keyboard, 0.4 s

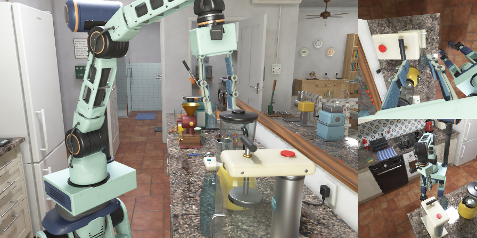R 101 122 686, 14 99 2, -96 14 -26, 50. Camera 1504, 0 23 97, 100 1 0

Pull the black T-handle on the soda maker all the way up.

> d50 f41 s5 i1 e10 l3
